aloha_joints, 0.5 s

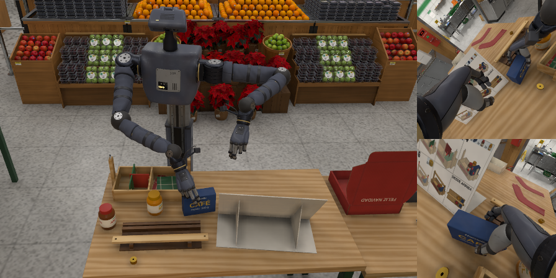R joints 60 -5 -87 62 39 -44 65, 548 214 99, -13 32 -94, 93 36 0, 76, tips 15 1 125, 23 92 126, 6 92 126, -10 40 66, -21 39 59. L joints 89 93 -95 126 69 -52 29, 441 372 274, 0 0 -100, -98 18 0, 26, tips 15 -26 125, 24 -67 126, 6 -67 126, -10 -40 66, -22 -39 60. Torso joints 848. Base. Camera 1760 414 1231, -82 -10 -56, -14 99 2
[1.556, 1.629, -1.660, 2.201, 1.209, -0.900, 0.513, 0.27, 0.015, -0.026, 0.125, 0.024, -0.067, 0.126, 0.006, -0.067, 0.126, -0.010, -0.040, 0.066, -0.022, -0.039, 0.060, 1.050, -0.087, -1.526, 1.086, 0.685, -0.770, 1.133, 0.79, 0.015, 0.001, 0.125, 0.023, 0.092, 0.126, 0.006, 0.092, 0.126, -0.010, 0.040, 0.066, -0.021, 0.039, 0.059, 0.848, 0.000, 0.000, 0.000]

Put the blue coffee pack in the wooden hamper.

[1.556, 1.630, -1.660, 2.200, 1.209, -0.898, 0.512, 0.27, 0.015, -0.027, 0.125, 0.024, -0.067, 0.126, 0.006, -0.067, 0.126, -0.010, -0.040, 0.066, -0.021, -0.039, 0.060, 1.049, -0.087, -1.525, 1.085, 0.685, -0.771, 1.133, 0.56, 0.015, 0.012, 0.125, 0.023, 0.080, 0.126, 0.006, 0.078, 0.126, -0.010, 0.040, 0.066, -0.021, 0.039, 0.059, 0.848, 0.000, 0.000, 0.000]
